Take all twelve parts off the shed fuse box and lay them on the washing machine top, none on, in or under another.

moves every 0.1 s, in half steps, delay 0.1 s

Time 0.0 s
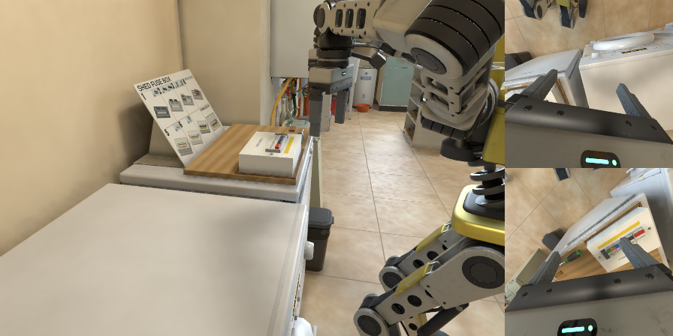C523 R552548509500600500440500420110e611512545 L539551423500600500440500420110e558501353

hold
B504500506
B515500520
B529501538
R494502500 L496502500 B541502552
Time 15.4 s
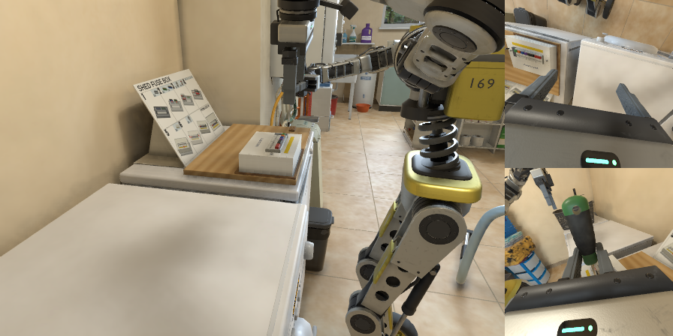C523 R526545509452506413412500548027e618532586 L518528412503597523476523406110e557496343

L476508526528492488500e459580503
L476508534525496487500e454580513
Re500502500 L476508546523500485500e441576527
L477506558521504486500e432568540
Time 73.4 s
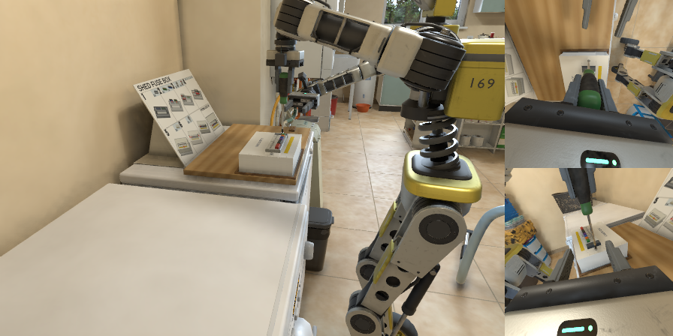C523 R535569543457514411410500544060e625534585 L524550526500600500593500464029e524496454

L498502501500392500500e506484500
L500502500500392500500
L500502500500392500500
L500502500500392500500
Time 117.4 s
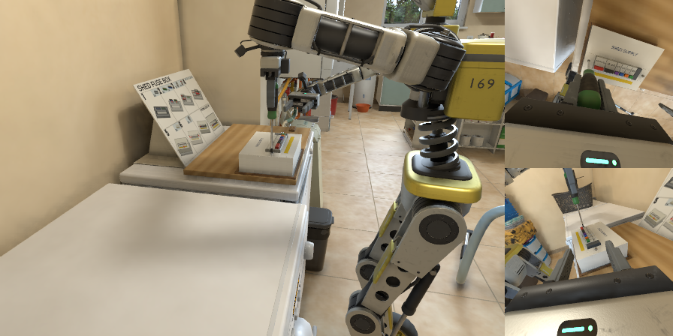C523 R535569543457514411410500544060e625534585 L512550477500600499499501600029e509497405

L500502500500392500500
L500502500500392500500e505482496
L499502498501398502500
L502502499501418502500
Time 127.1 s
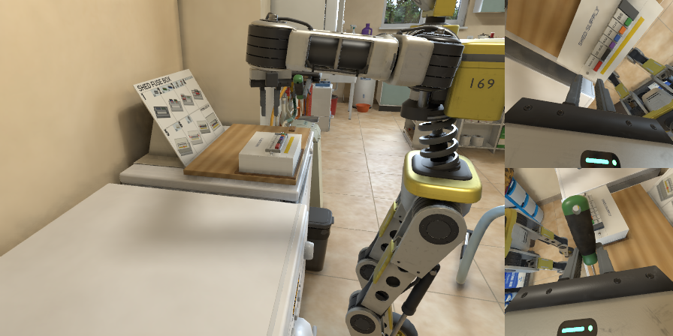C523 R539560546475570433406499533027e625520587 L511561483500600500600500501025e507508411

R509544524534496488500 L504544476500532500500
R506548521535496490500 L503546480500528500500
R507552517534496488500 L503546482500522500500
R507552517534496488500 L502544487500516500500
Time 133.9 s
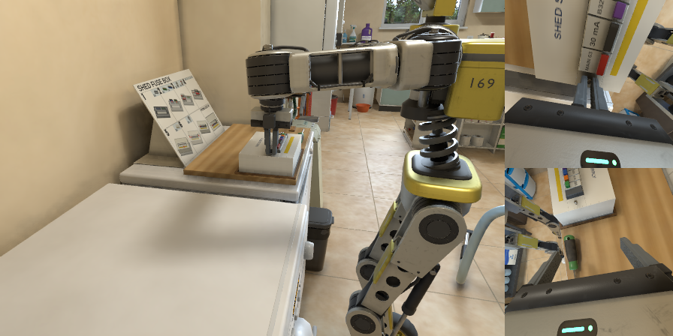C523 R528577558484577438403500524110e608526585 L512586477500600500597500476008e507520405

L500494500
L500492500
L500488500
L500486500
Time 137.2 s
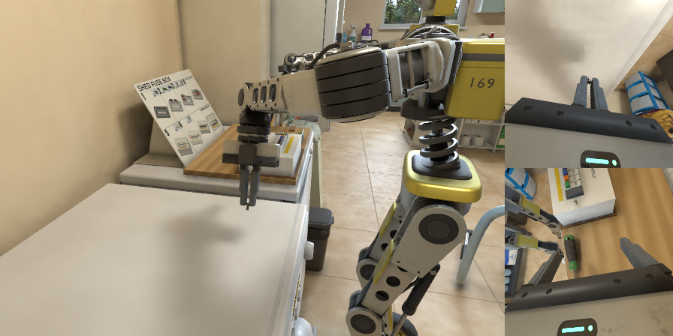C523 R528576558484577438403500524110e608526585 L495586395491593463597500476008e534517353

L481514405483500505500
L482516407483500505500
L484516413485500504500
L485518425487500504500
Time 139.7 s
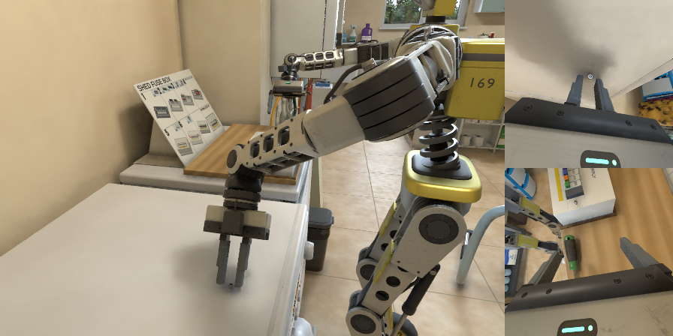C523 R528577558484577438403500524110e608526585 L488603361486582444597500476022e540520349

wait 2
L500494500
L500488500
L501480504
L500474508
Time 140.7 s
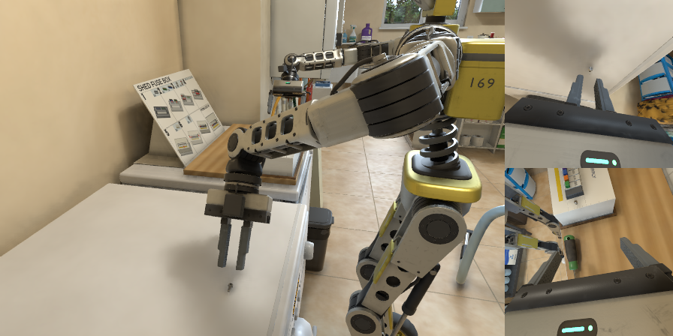C523 R528577558484577438403500524110e608526585 L489595366487584447597500476022e541519348

L516472587515500496500e473490516
L518478601517500495500e465490523
L518480607519500495500e459492530
L520482607519500495500
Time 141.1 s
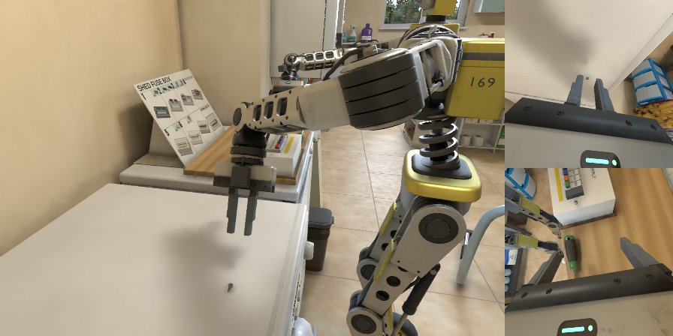C523 R528577558484577438403500524110e608526585 L493589386489590457597500476022e534517353

L520480607519500495500
L522482608519500495500
L521480609521500494500
L522480608521500494500
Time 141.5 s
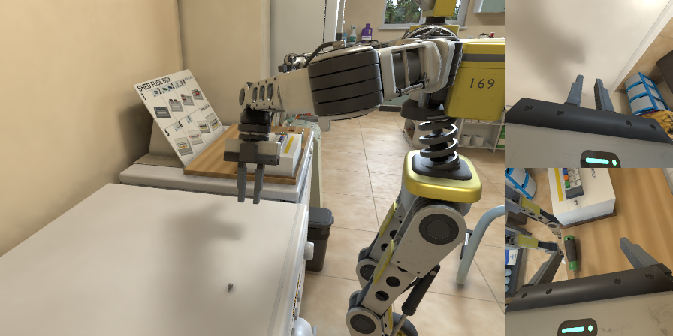C523 R528576558484577438403500524110e608526585 L497585409493595471597500476022e525516361

L522480608522500496500e460492549
L522480608519500495500e462492555
L522478608519500495500e464492556
L522480608519500495500
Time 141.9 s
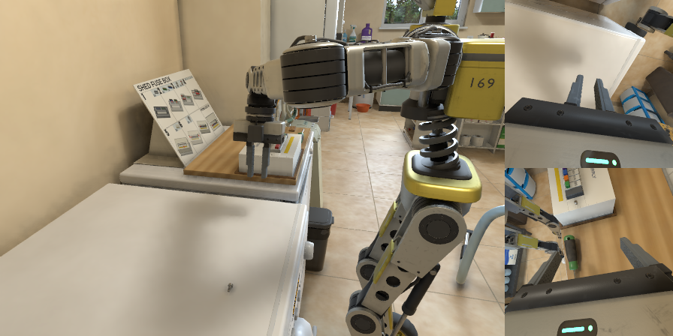C523 R528576558484577438403500524110e608526585 L502581430496598483597500476022e519515369

L522482606518500497500
L524486606515500496500
L524490607512500497500
L524492607508500498500
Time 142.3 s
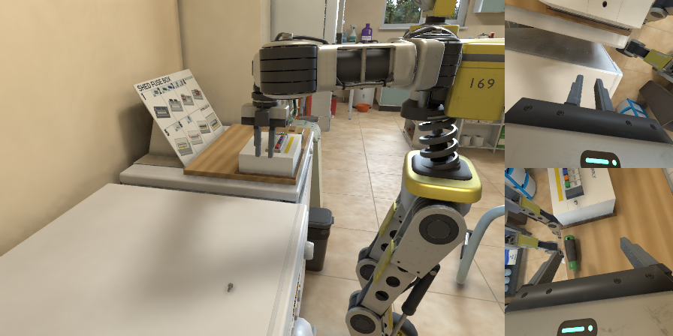C523 R528577558484577438403500524110e608526585 L507577455499600496597500476022e510515388

L524494606506500498500e480494597
L523496604e484498598
L523498604e493500600
L526500605
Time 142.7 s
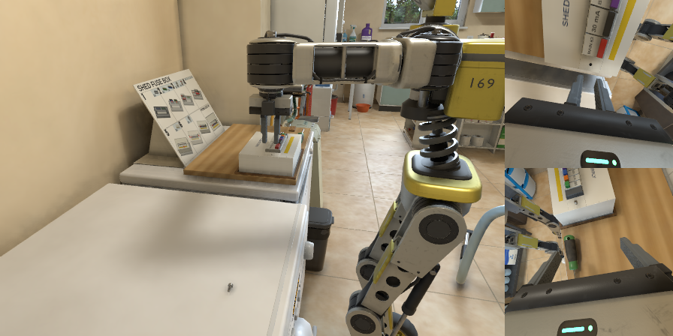C523 R528576558484577438403500524110e608526585 L511576475500600499597499476022e507515404

L526500605
L525500603
L525500603
L525498603
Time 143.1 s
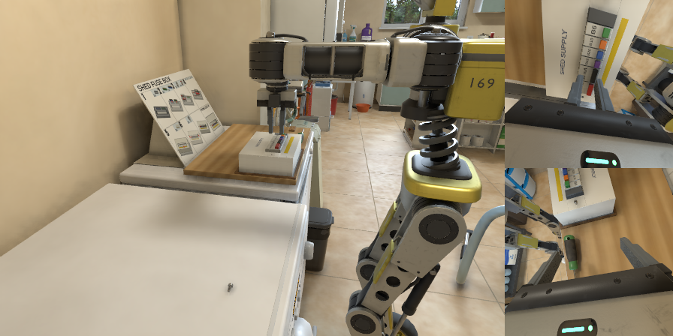C523 R528577558484577438403500524110e608526585 L517576498501600499597499476022e508516426

L522500593
L519504580
L514512565
L510518551
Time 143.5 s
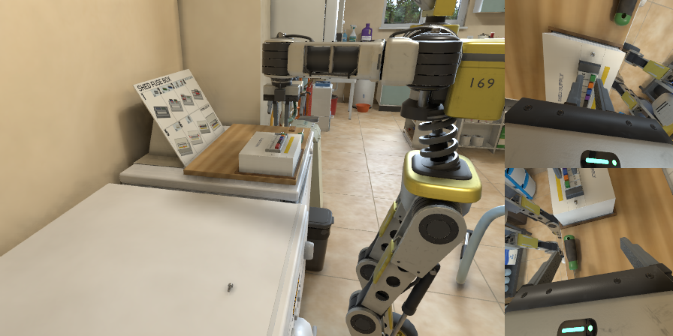C523 R528577558484577438403500524110e608526585 L522576517501600499597499476022e516516446

L507524531
L505524517
L500522506
L499518502
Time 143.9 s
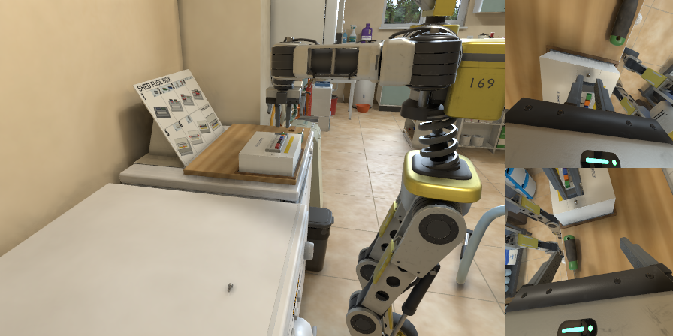C523 R528577558484577438403500524110e608526585 L524580525500600499597499476022e521519454

L500514500
L500510500
hold
hold
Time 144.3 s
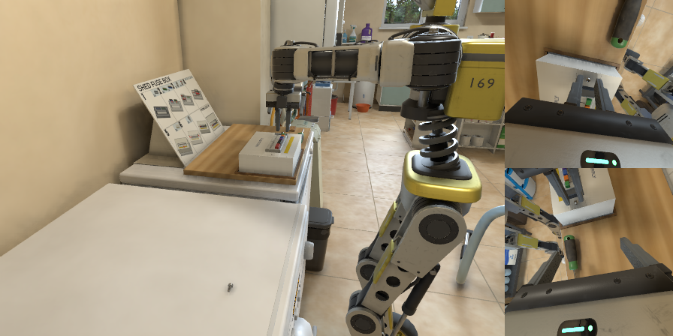C523 R528577558484577438403500524110e608526585 L524583526500600500597500476022e521521454

hold
L500500500500500500497
L499502498500500500496
L499504498
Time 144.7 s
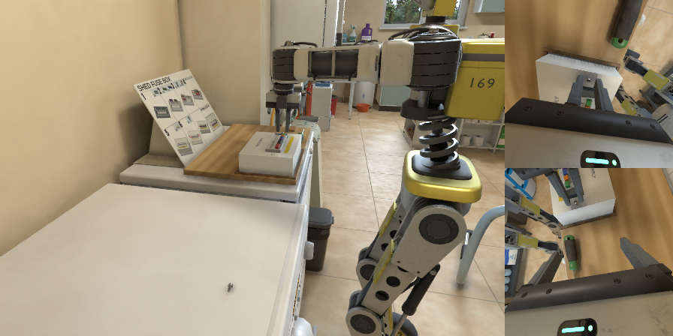C523 R528577558484577438403500524110e608526585 L524584526500600500597500476018e521521454

L498506499
L498508499
hold
L500504500501500502500
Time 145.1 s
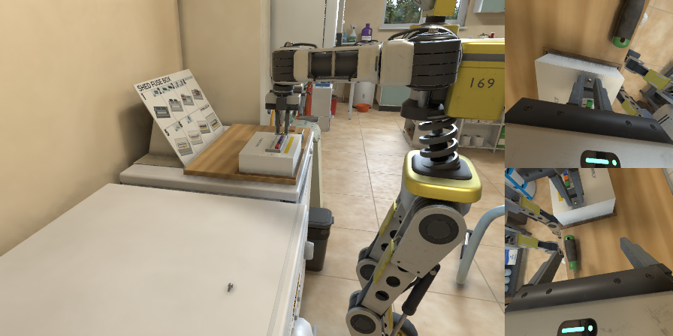C523 R528577558484577438403500524110e608526585 L523585525500600500597500476018e521522454

L500504500
hold
L500500500
L500500500500500500496
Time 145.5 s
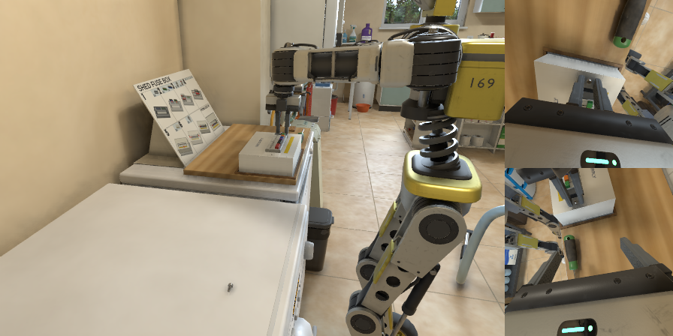C523 R528577558484577438403500524110e608526585 L523586525499600500597501476018e521522454

hold
L500500500500500500496
hold
L500500500500500500497
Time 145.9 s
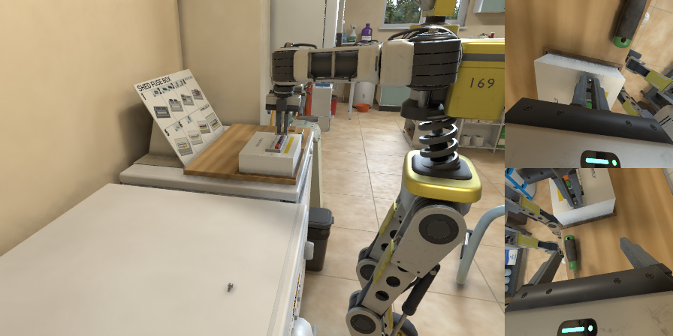C523 R528577558484577438403500524110e608526585 L523586525499600500597501476011e521522454

hold
L500500500500500500497
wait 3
L500498500
hold
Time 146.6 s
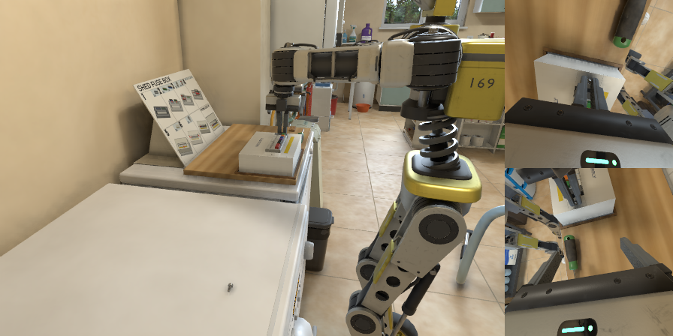C523 R528577558484577438403500524110e608526585 L523586525499600500597501476008e521522454

L500496500
L500494500
L500490500
L501488502
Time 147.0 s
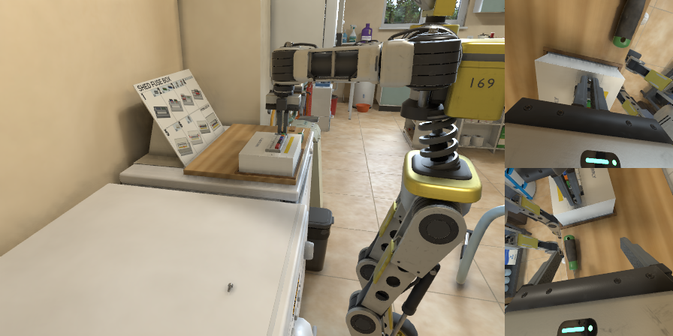C523 R528577558484577438403500524110e608526585 L523584525499600500597501476008e521521454

L501486502
L500484500
L502484499
L500486500
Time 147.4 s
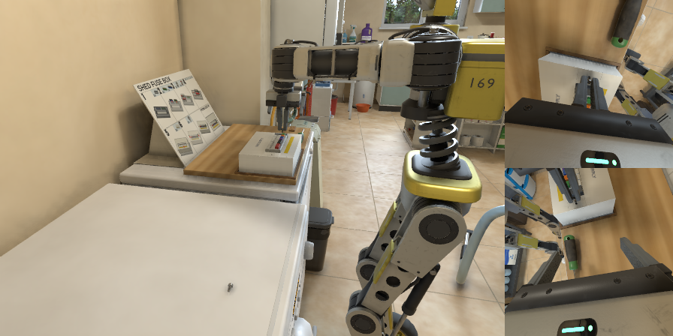C523 R528577558484577438403500524110e608526585 L523581525499600500597501476008e521519454

L500490500
L500492500
hold
hold
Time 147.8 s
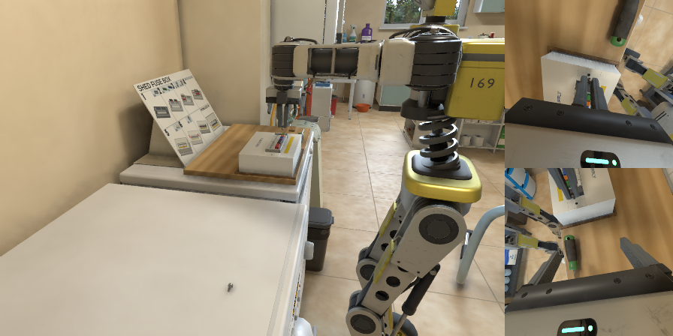C523 R528577558484577438403500524110e608526585 L523579525499600500597501476008e520518454

hold
L498498494
L496494487
L490488472
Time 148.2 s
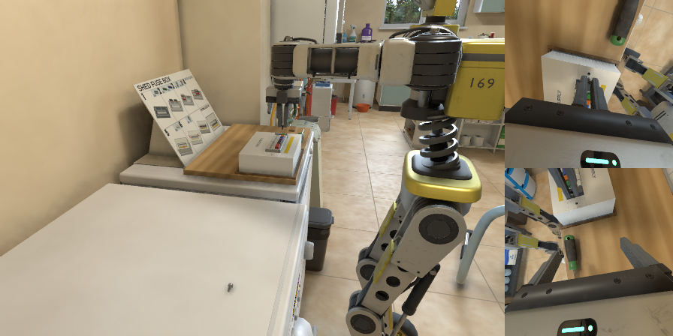C523 R528577558484577438403500524110e608526585 L523579524499600500597501476008e520518452

L484486459
L480488443
L478490429
L472490416
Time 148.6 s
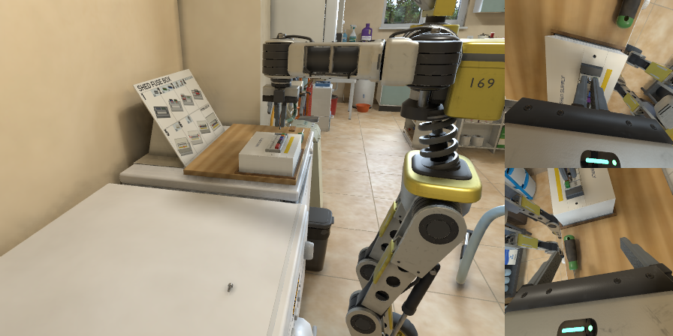C523 R528577558484577438403500524110e608526585 L520576515499600500597501476008e515517445

L469492405
L467498399
L467504397
L467504397
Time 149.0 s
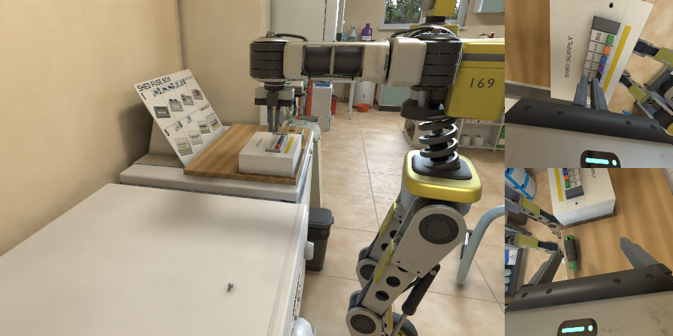C523 R528577558484577438403500524110e608526585 L513575494499600501597501476008e508515425

L468504395
L468502397
L467504397498500499500
L467506397496500499500
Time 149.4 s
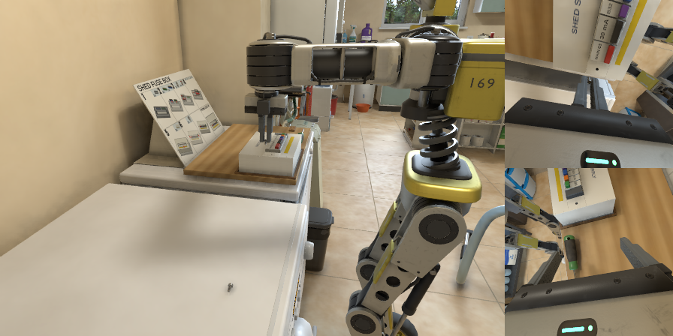C523 R528577558484577438403500524110e608526585 L505576470499600500597501476008e508515398

L467508397492500500500
L467510397488500503500e522494425
L466512395487500504500e526494430
L464516394484500502500e527498434
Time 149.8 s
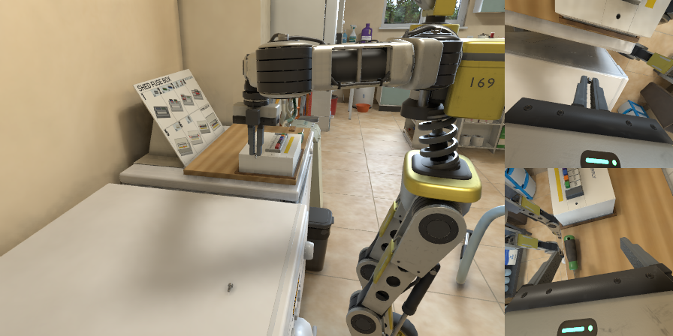C523 R528576558484577438403500524110e608525585 L498578447498600493597501476008e513515381

L465520391482500503500e528502444
L465520391479500506500e529502450
L468520395479500506500e527502455
L466520395481500505500e528502459
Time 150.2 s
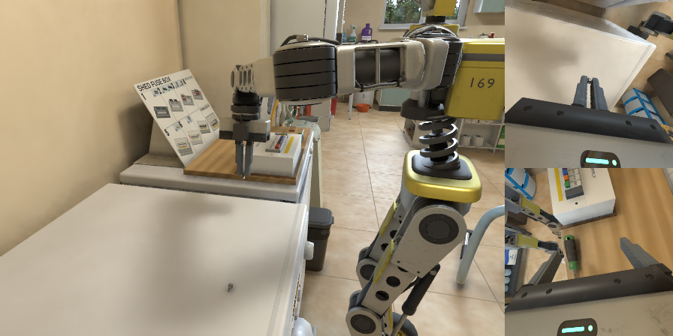C523 R528577558484577438403500524110e608526585 L491582424495598480597500476008e519515369

L464518394481500505500
L464518394478500504500
L464520394478500504500
L466520395479500506500
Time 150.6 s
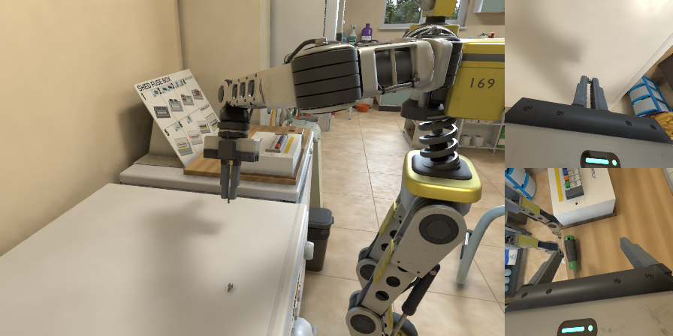C523 R528576558484577438403500524110e608526585 L483586402492593465597499475008e525516362

L466518395481500505500
L467518397481500505500
L466518402481500505500
L471522413483500505500
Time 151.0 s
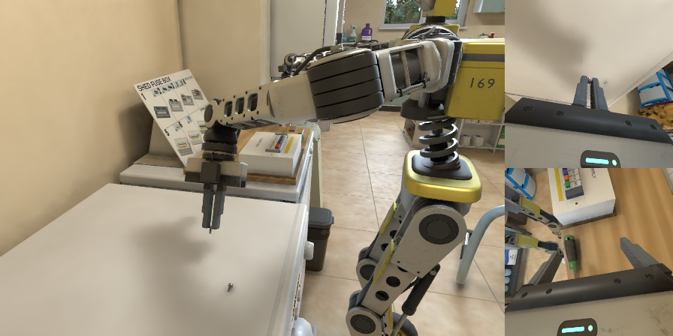C523 R528577558484577438403500524110e608526585 L477590382489588454597500476008e529517358

L477526426487500504500
L482530443488500503500
L487532460492500502500e497502503
L491532477
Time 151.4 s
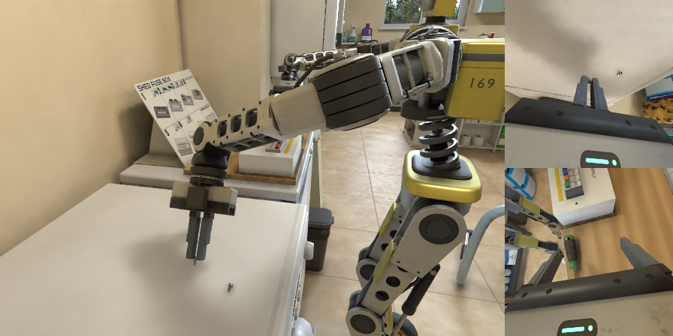C523 R528577558484577438403500524110e608526585 L472597367487583445597499476008e530519356

L497528490499500502500
L499526498
L500520500
L500514500
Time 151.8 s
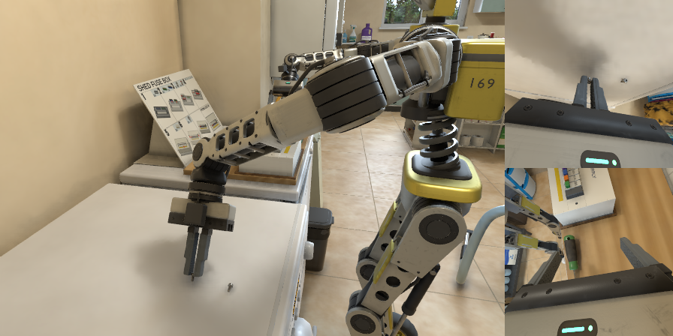C523 R528577558484577438403500524110e608526585 L472602365486582445597500476008e529520357

L500510500
L500506500
hold
hold
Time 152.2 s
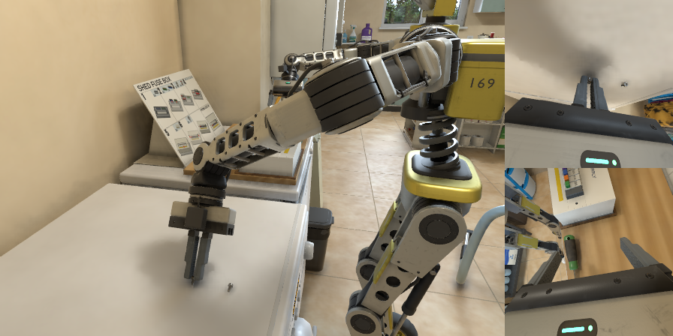C523 R528576558484577438403500524110e608526585 L472603365486582445597500476008e529521358

L500504500499500498514
hold
hold
hold
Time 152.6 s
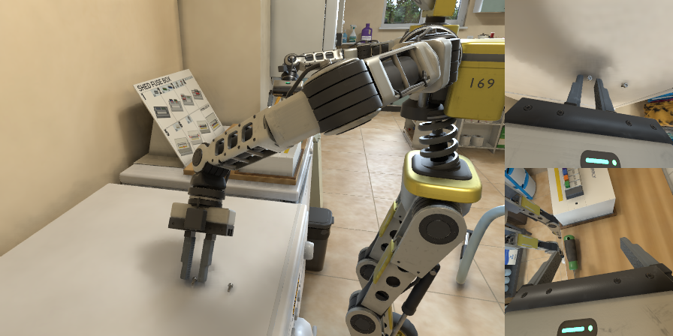C523 R528577558484577438403500524110e608526585 L472604365487582444597499476022e528521358

hold
hold
hold
L500494500
L500488500500500500506
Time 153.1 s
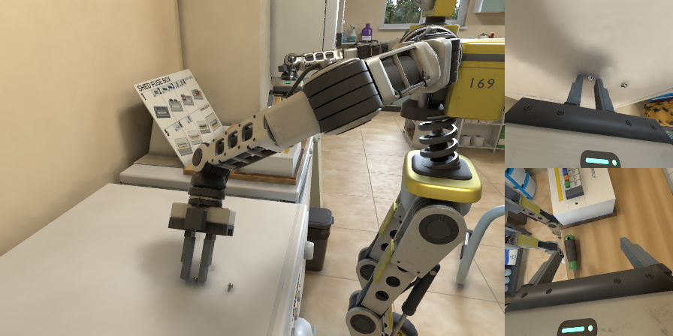C523 R528577558484577438403500524110e608526585 L472604365487582444597499476022e528521358

L501480504
L502474508504500499514
L507470519508500500500
L511470532512500499510
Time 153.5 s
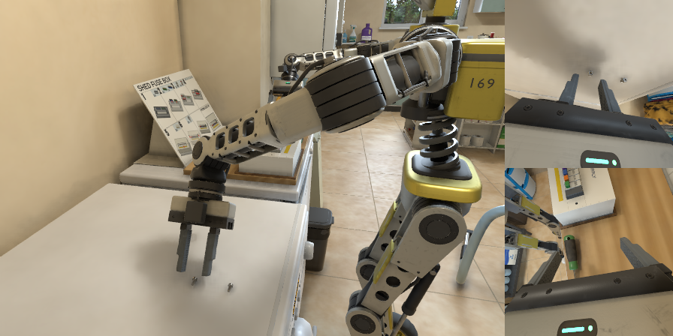C523 R528577558484577438403500524110e608526585 L472599366487583446597500476037e530519356

L516474549519500495500
L522480562525500493509
L526488578529500492500
L529494587533500491509
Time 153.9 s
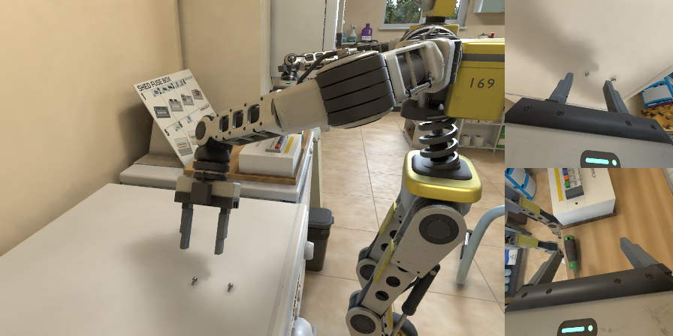C523 R528577558484577438403500524110e608526585 L476594378490591459597500475056e532518355

L531498595537500490500
L534498596537500492510
L533498595537500492500e496492501
L533498593537500490509
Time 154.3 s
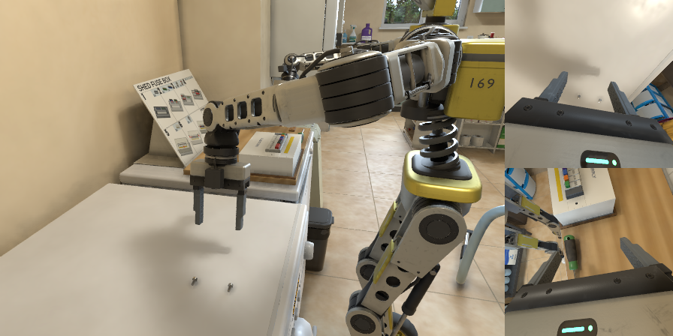C523 R528577558484577438403500524110e608526585 L482593396495598481597500475075e531518355

R499502496 L531496595537500490500
R498504492 L531496595537498490510
R495510483 L531496595537498492500
R492514473 L531496595537500492509
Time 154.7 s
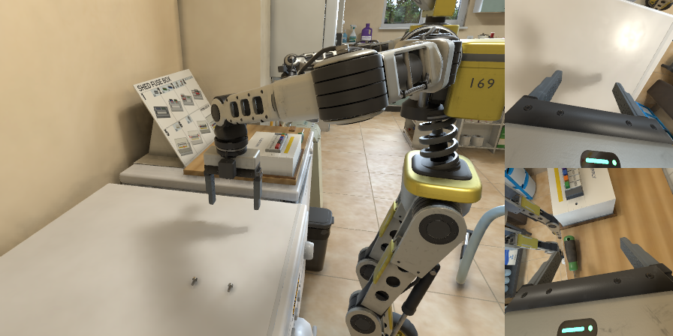C523 R528577557484577438403500524110e607526585 L490592418503599511597500476094e529518357

R490520463e489502497 L531494595539500491500
R488524458 L531492595539500491507
R488526449500498500500 L531492593537500492500
R488528445 L532492591535500490500
